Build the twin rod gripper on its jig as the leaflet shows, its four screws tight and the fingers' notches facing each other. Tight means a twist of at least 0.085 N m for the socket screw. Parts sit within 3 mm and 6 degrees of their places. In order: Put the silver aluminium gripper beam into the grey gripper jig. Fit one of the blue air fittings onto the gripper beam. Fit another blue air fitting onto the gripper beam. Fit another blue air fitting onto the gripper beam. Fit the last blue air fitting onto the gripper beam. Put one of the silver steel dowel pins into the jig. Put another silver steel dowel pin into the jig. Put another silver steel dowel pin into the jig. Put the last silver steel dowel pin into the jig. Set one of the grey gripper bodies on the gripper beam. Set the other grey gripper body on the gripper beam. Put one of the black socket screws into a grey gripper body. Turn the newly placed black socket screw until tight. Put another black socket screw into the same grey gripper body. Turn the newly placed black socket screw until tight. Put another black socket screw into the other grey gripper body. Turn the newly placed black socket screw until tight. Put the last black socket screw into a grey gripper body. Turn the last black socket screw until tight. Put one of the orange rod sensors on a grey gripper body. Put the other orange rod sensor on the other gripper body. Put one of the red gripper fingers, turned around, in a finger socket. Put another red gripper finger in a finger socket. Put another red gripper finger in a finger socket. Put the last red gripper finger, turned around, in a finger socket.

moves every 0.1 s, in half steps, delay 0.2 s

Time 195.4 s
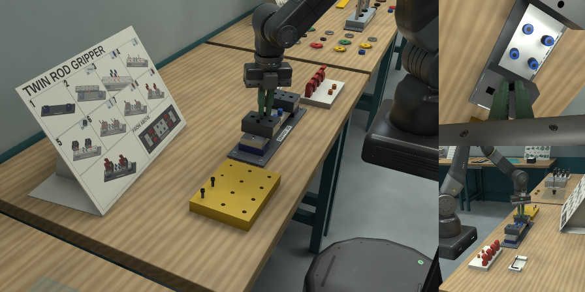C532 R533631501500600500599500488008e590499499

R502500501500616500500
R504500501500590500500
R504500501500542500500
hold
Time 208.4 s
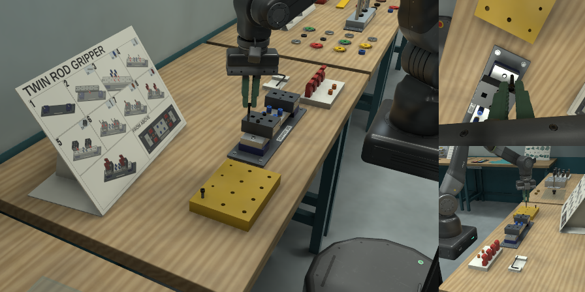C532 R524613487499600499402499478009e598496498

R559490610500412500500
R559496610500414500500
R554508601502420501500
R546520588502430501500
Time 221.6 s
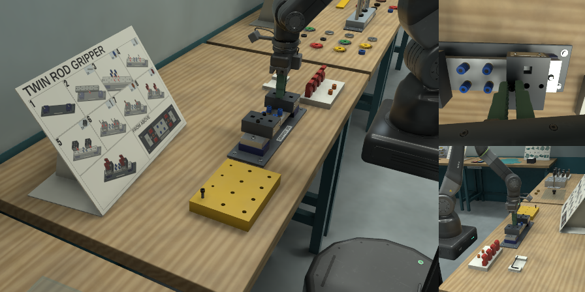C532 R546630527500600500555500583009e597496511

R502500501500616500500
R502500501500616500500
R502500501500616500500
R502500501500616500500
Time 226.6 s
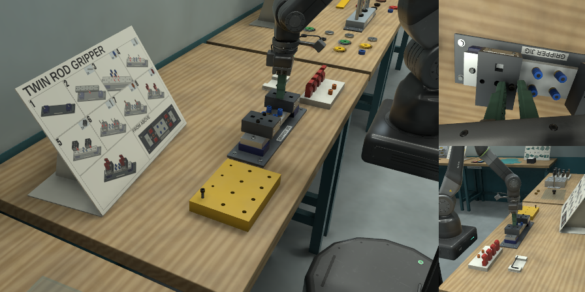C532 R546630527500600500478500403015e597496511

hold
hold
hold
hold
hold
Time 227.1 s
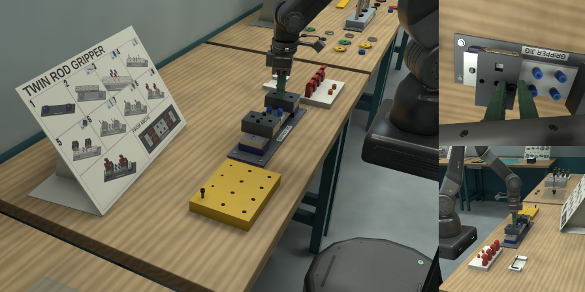C532 R546630527500600500478500403009e596496511

R502498501500526500500
R502498501500574500500
R502498501500606500500
R502498501500616500500
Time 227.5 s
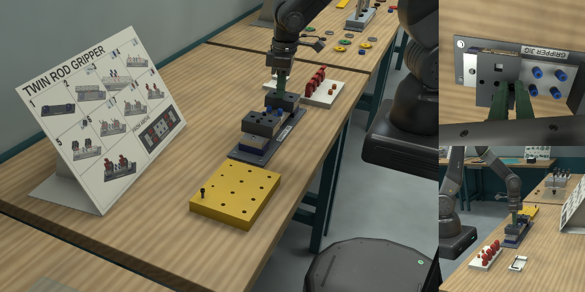C532 R546630527500600500462500407009e596496511

R502498501500616500500
R502498501500616500500
R502498501500616500500
R502498501500616500500
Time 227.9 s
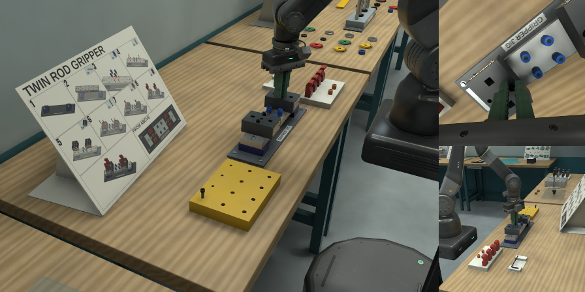C532 R546630527500600500405500470009e596496511

R502498501500616500500
R502498501500616500500
R502498501498616499500
R500498500498616499500
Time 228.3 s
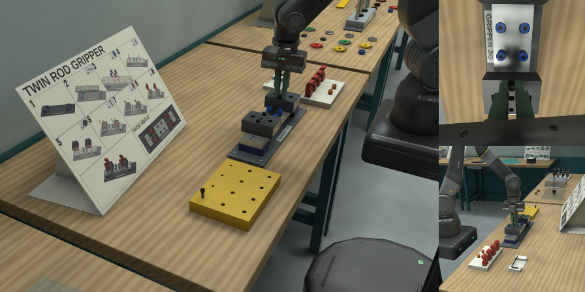C532 R546630527500600500417500556009e597496511

R500498500500616500500
R500498500500616500500
R500498500500616500500
R500498500500616500500
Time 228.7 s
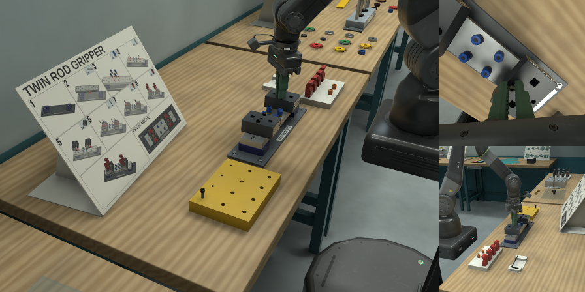C532 R546630527500600500491500600009e596496511

R502498501500616500500
R502498501500616500500
R502498501500616500500
R502498501500616500500
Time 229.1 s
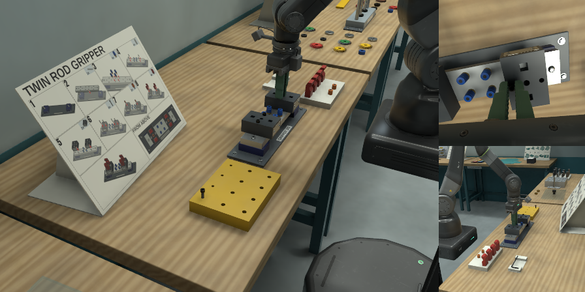C532 R546630526500600500564500577009e596496511

R502498501500616500500
R502498501500616500500
R502498501500616500500
R502498501500616500500
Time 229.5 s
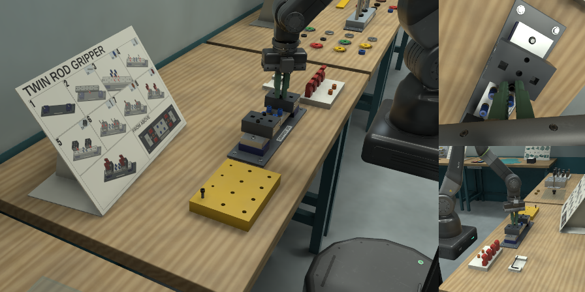C532 R546630526500600500599500487009e596496511

R502498501500616500500
R502498501500616500500
R502498501500590500500
R502498501500542500500
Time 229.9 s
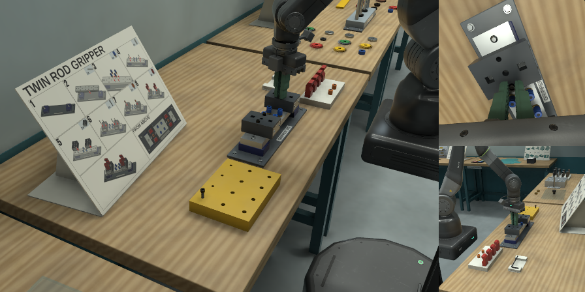C532 R546630526500600500552500415009e596496511

R502498501500510500500
hold
hold
hold
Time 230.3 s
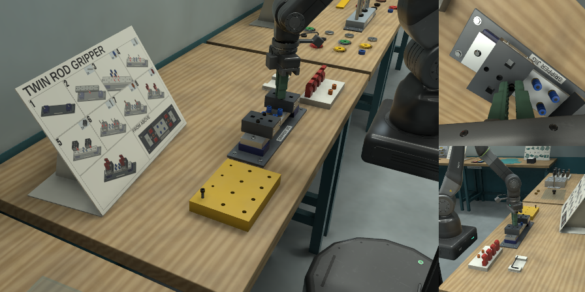C532 R546630527500600500525500403009e596496511

hold
hold
R504498501
hold
hold
R504498501500500500510
R504498501500500500507
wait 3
R502498501
R500498500500474500500
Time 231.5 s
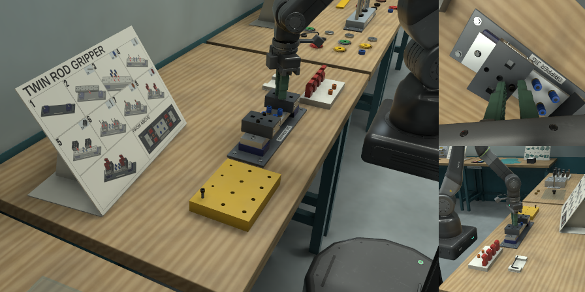C532 R546630527500600500525500403016e596496511

R500498500500426500500
R502500501500394500500
R502500501500386500500
R502500501500384500500
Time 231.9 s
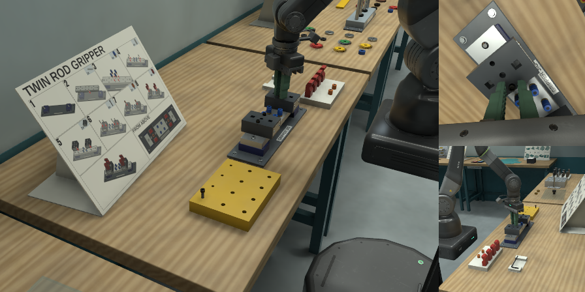C532 R546630527500600500567500426016e597496511

R502498501500384500500
R502498501500384500500
R502498501500384500500
R502500501500384500500
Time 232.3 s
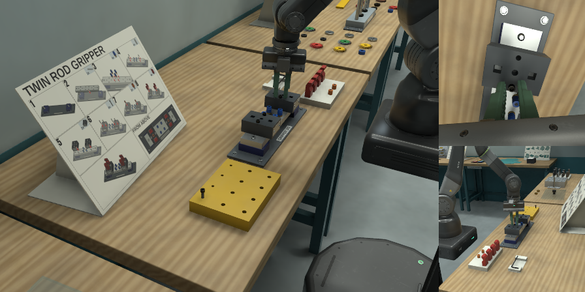C532 R546630527500600500600500505016e597496511

R502500501500384500500
R503500499500384500500
R501498498500384500500
R500498500500384500500
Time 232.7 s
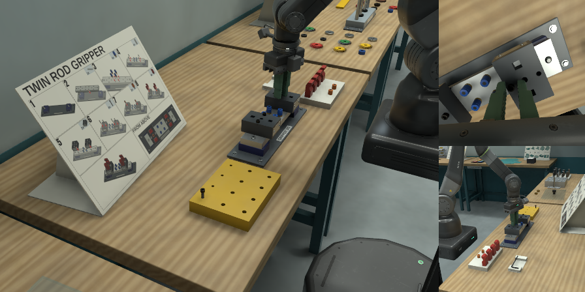C532 R546630527500600500559500581016e597496511

R502500501500384500500
R502500501500384500500
R502498501500384500500
R502498501500384500500
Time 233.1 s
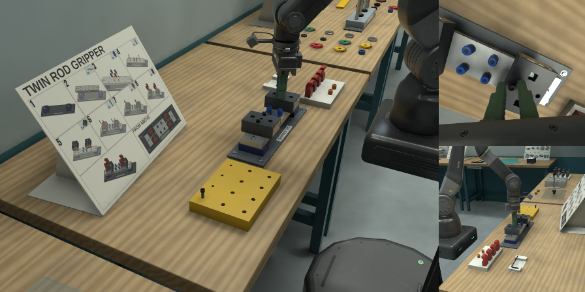C532 R546630527500600500474500596016e596496511

R502500501499384502500
R500500500499382502500
R502498501500382500500
R502498501502384501500
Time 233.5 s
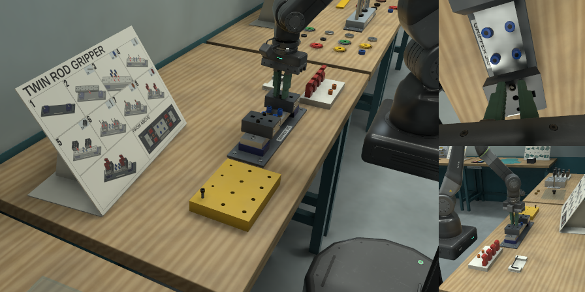C532 R546630527500600499408500539016e597496511

R502500501500384500500
R502500501500384500500
R500500500499384502500
R502498501499384502500
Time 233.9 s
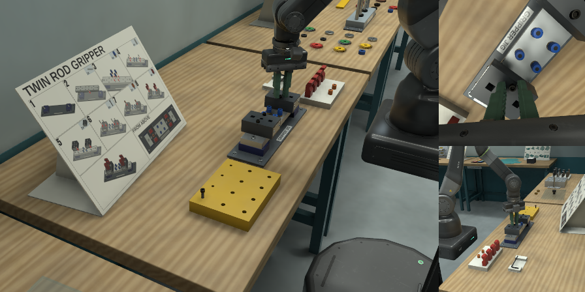C532 R546630527500600500412500453016e596496511

R502498501500384500500
R502498501500410500500
R502500501500458500500
R502500501
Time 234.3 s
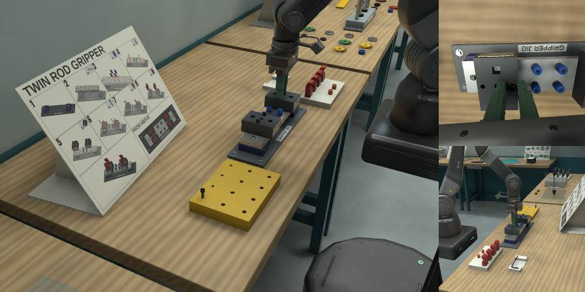C532 R546630527500600500474500404016e597496511

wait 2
R500498500500500500485
hold
R502500501
hold
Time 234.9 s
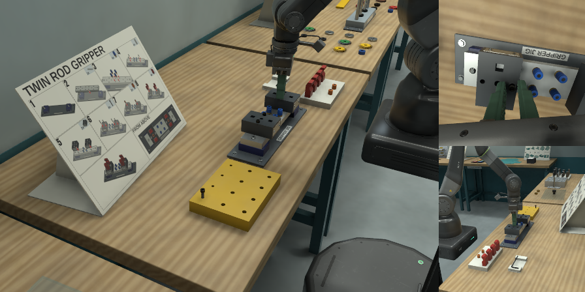C532 R546630527500600500478500402016e596496511

hold
hold
R502500501500528500500
R502500501500574500500
R502500501500606500500
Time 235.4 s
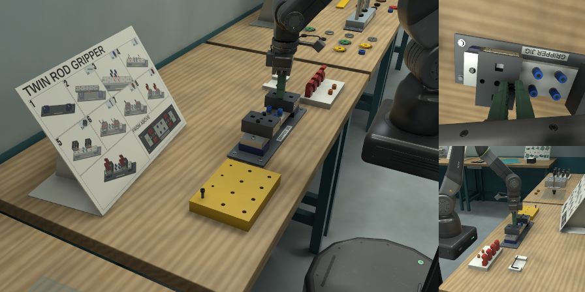C532 R546630527500600500469500405009e596496511

R502500501500614500500
R502500501500616500500
R502500501500616500500
R502500501500616500500
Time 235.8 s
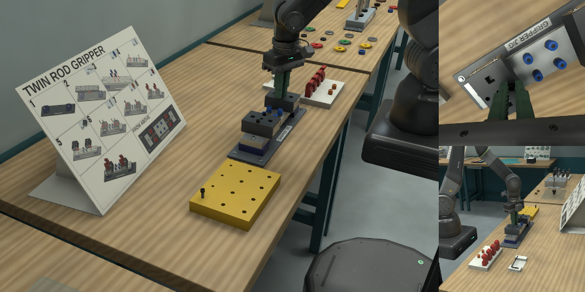C532 R546630527500600500408500460009e597496511

R502500501500616500500
R502500501500616500500
R502500501500616500500
R502500501500616500500
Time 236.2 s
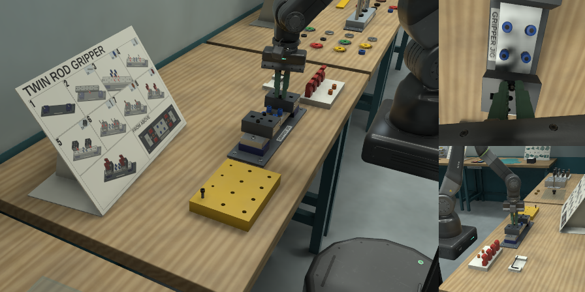C532 R546630527500600500411500546009e597496511

R502500501500616500500
R502500501498616499500
R502500501498616499500
R502500501500616500500
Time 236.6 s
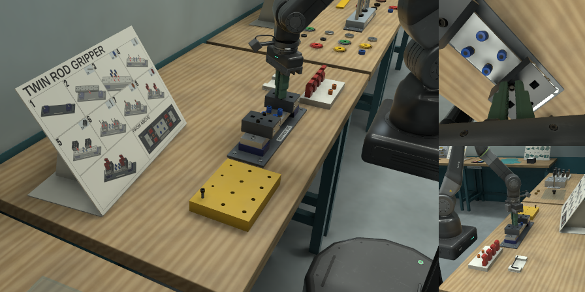C532 R546630527500600500470500595009e597496511

R502500501500616500500
R502500501500616500500
R502500501500616500500
R502500501498616499500
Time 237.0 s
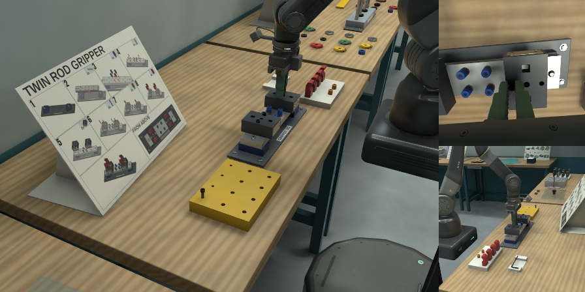C532 R546630527500600500555500583009e597496511

R502500501498616499500
R502500501500618500500
R502500501500616500500
R502500501500616500500
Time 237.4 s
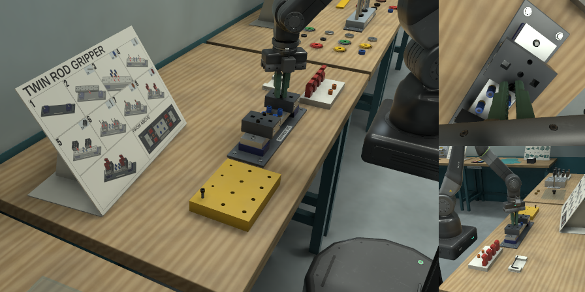C532 R546630527500600500600500498009e596496511

R502500501500616500500
R502500501500616500500
R502500501500616500500
R502500501500590500500
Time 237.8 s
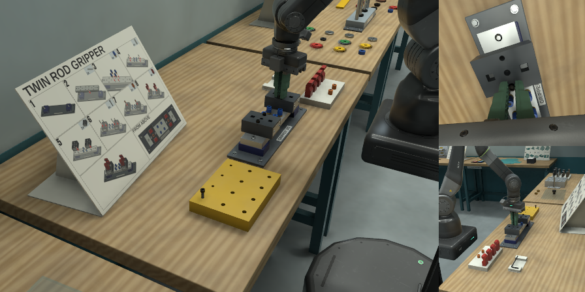C532 R546630527500600500561500421009e596496511

R502500501500542500500
hold
hold
R502500501500500500510
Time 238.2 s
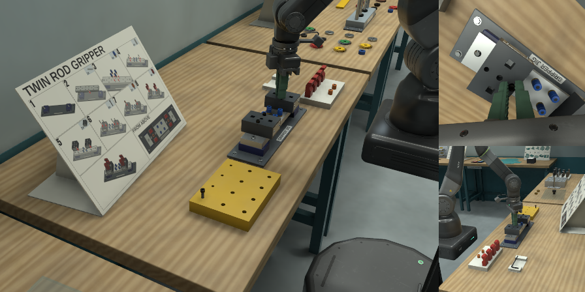C532 R546630527500600500524500403009e596496511

R502500501500500500506
hold
hold
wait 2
R502498501500492500500
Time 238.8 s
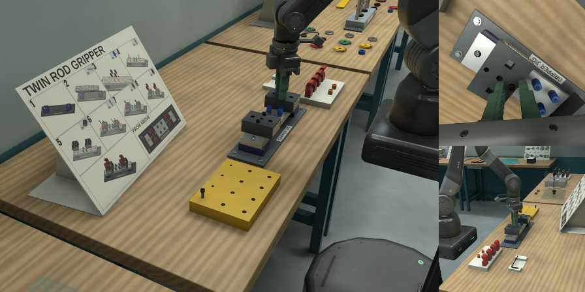C532 R546631527500600500524500403015e596496511

R502498501500450500500
R502500501500406500500
R502500501500388500500
R502498501500384500500
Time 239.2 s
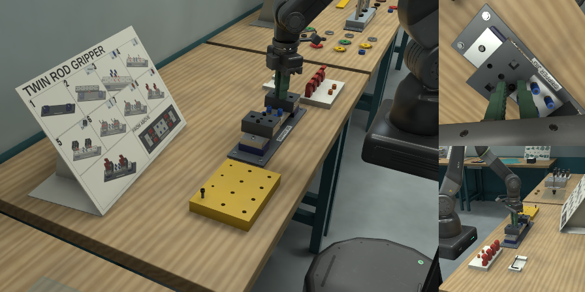C532 R546630527500600500558500419015e596496511

R502498501500384500500
R500500500500384500500
R500500500500384500500
R502498501500384500500
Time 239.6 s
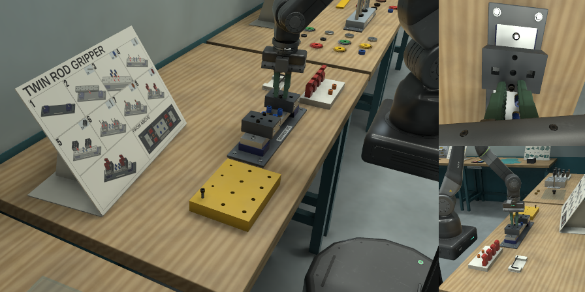C532 R546630527500600500600500494015e596496511

R502498501500384500500
R502500501500384500500
R502500501500384500500
R502500501500384500500
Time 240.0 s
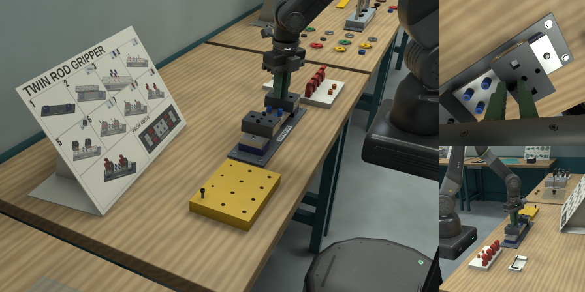C532 R546630527500600500575500566015e596496511

R502498501500384500500
R502498501500384500500
R503500499500384500500
R501500498500384500500
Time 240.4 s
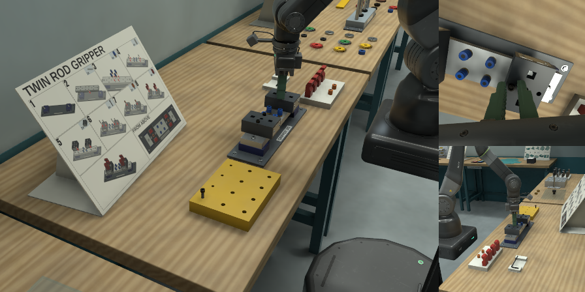C532 R546630527500600500484500599015e596496511

R500500500500384500500
R502498501500384500500
R502498501500384500500
R502500501499384502500
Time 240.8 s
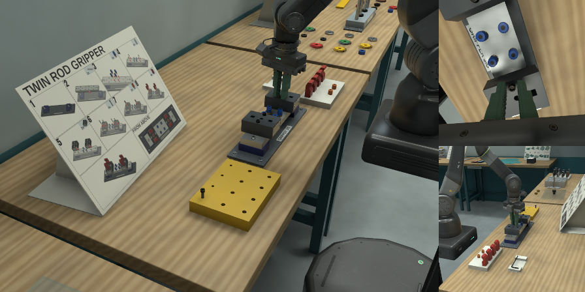C532 R546630527500600500413500550015e596496511

R502500501499384502500
R502498501500384500500
R502498501500384500500
R502500501500382500500
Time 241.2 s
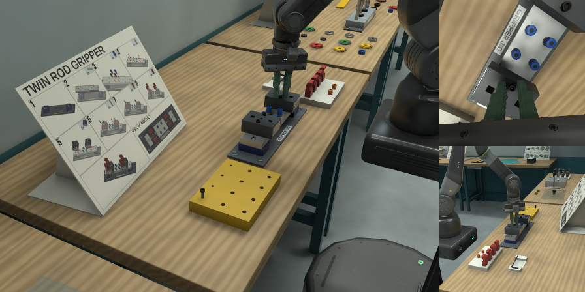C532 R546630527500600500407500464015e596496511

R502500501499382502500
R500498500499392502500
R502498501500434500500
R502500501500478500500
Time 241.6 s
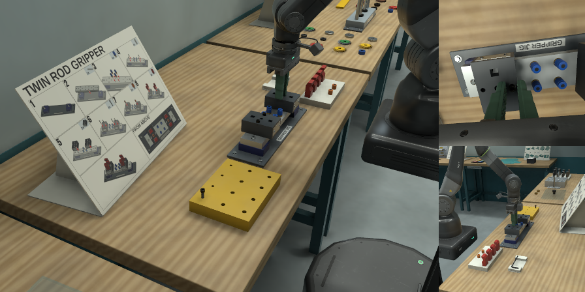C532 R546630527500600499468500405015e596496511

hold
hold
R502498501500500500485
hold
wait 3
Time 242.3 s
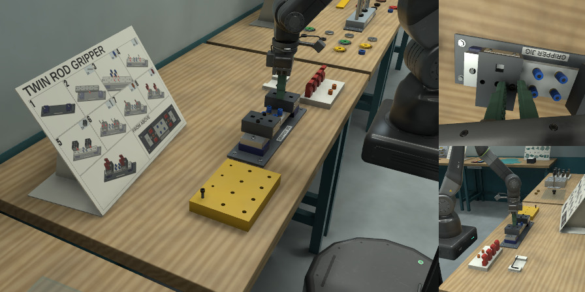C532 R546630527500600500478500402015e596496511

hold
R502500501500508500500
R502500501500550500500
R502500501500594500500
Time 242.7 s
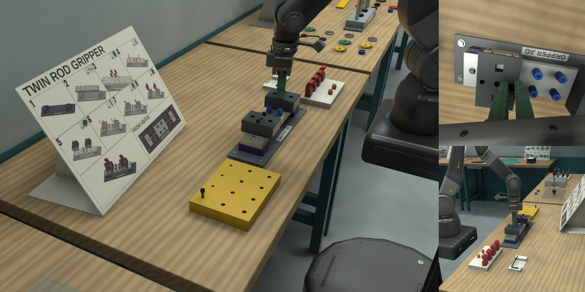C532 R546630526500600499477500403008e596496511

R502500501500612500500
R501500503500616500500
R501500503500616500500
R501500503500616500500
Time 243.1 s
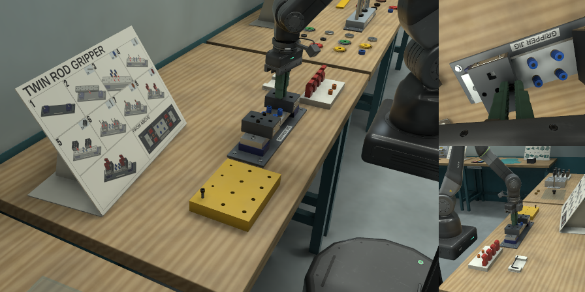C532 R546630526500600499420499440008e596496511

R501500503501616498500
R503500503501616498500
R503500503500616500500
R504500501500616500500
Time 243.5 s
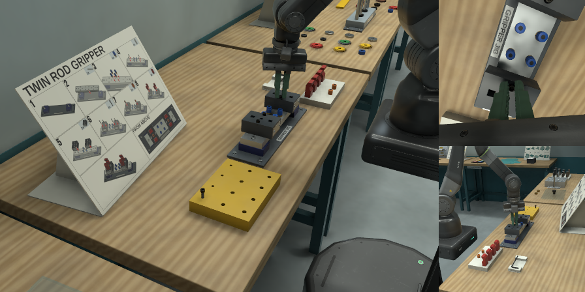C532 R546630526500600499403500525008e596496511

R504500501501616498500
R504500501501616498500
R504500501500616500500
R504500501500616500500
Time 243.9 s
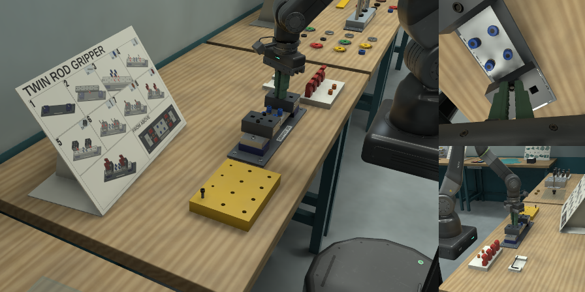C532 R546630526500600500459500591008e596496511

R504500501498616499500
R504500501498618499500
R504500501500618500500
R504500501500616500500
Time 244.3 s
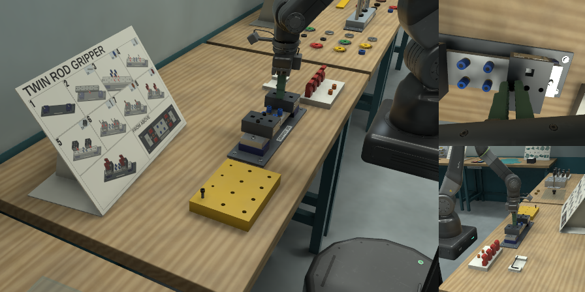C532 R546630527499600500546500589008e596496511

R504500501498616499500
R504500501498616499500
R502500501501616498500
R502500501501616498500
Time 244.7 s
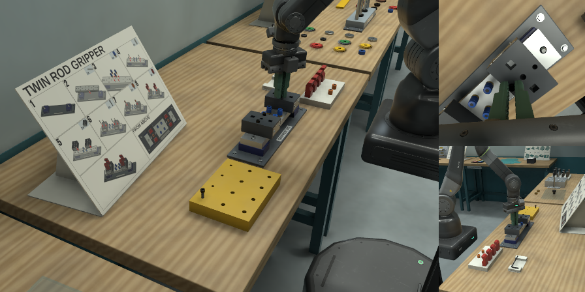C532 R546630527499600500595501531008e596496511

R502500501500616500500
R502500501499616502500
R502500501500616500500
R502500501500608500500
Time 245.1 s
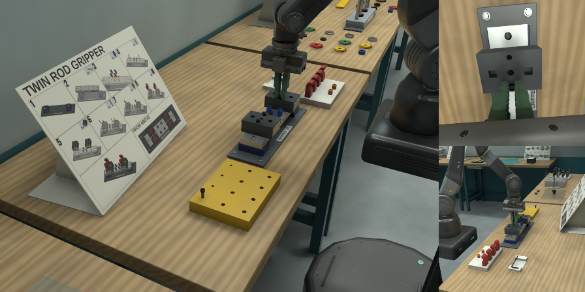C532 R546631527500600500577500436008e596496511

R502500501500566500500
R502500501500522500500
hold
hold
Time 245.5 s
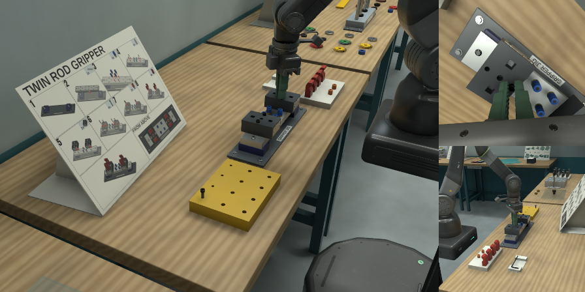C532 R546631527500600500525500403008e596496511

R502500501500500500510
R502500501500500500507
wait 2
R502500501500492500500
R502500501500454500500
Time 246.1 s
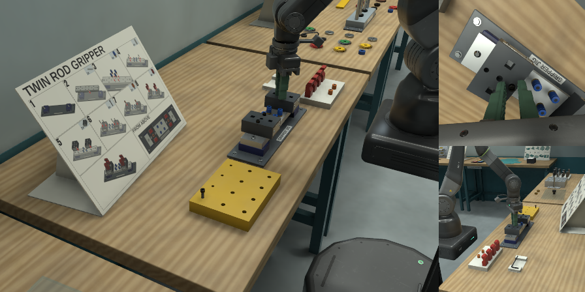C532 R546631527500600500524500403016e596496511

R502498501500412500500
R500498500500394500500
R500498500499390502500
R502500501499390502500
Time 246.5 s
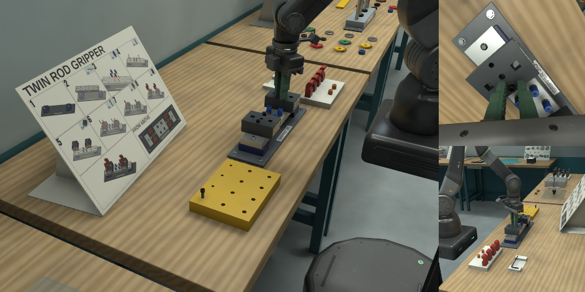C532 R546631527500600500565500424015e596496511

R502500501500390500500
R502498501500390500500
R502498501500392500500
R502500501500392500500
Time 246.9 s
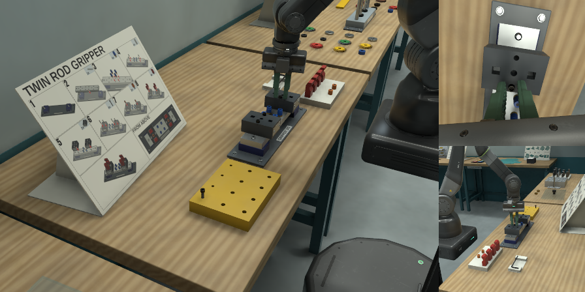C532 R546631527500600500600500498015e596496511

R502500501500390500500
R502498501500390500500
R502498501500390500500
R500500500500390500500
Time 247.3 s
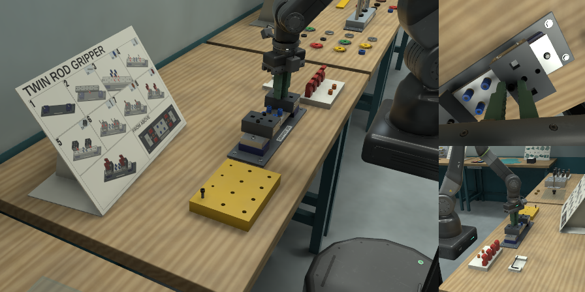C532 R546631527500600500568500573015e596496511

R500500500500390500500
R502498501499390502500
R502498501499392502500
R502498501500392500500
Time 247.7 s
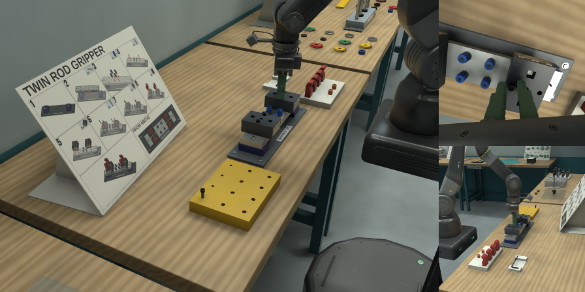C532 R546631527500600500491500600015e596496511

R502500501502390501500
R502500501502390501500
R503498499500390500500
R501498498500390500500
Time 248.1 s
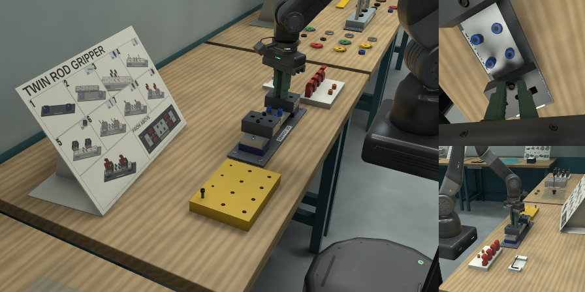C532 R546631527500600500420500559015e596496511

R502500501499390502500
R502500501500390500500
R502498501500398500500
R500498500500438500500
